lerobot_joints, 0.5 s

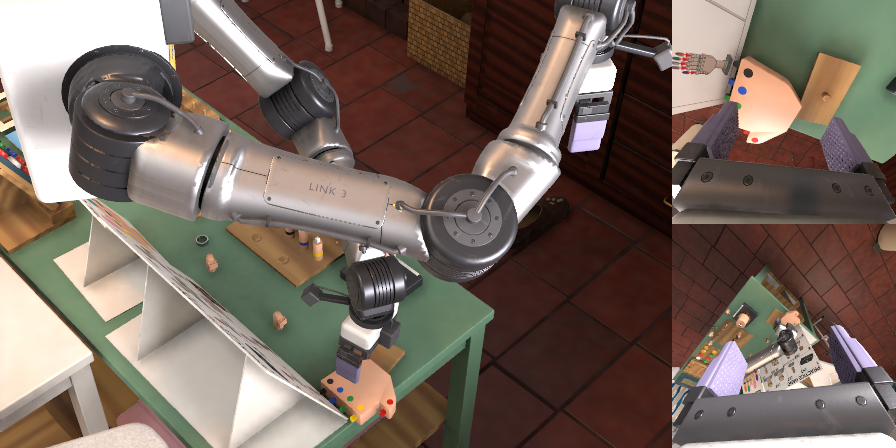R joints 75 21 -56 84 71 -115 54, 590 -122 560, 0 0 -100, 0 -100 0, 94. L joints 38 -1 -95 67 45 -75 38, 331 -78 80, -8 7 -99, 64 77 0, 94. Torso joints 624. Camera 157 -1083 1350, 9 71 -69, 99 -14 -2
{"right_j1.pos": 74.6, "right_j2.pos": 21.2, "right_j3.pos": -56.3, "right_j4.pos": 83.7, "right_j5.pos": 70.8, "right_j6.pos": -115.2, "right_j7.pos": 53.9, "right_grip.pos": 100, "left_j1.pos": 38.1, "left_j2.pos": -0.8, "left_j3.pos": -94.6, "left_j4.pos": 66.8, "left_j5.pos": 45.0, "left_j6.pos": -74.8, "left_j7.pos": 38.1, "left_grip.pos": 100, "t1.pos": 624.0}

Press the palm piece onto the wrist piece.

{"right_j1.pos": 74.6, "right_j2.pos": 21.2, "right_j3.pos": -56.2, "right_j4.pos": 83.7, "right_j5.pos": 70.9, "right_j6.pos": -115.2, "right_j7.pos": 53.8, "right_grip.pos": 100, "left_j1.pos": 37.9, "left_j2.pos": -4.3, "left_j3.pos": -100.0, "left_j4.pos": 62.1, "left_j5.pos": 42.2, "left_j6.pos": -65.7, "left_j7.pos": 27.3, "left_grip.pos": 100, "t1.pos": 623.5}
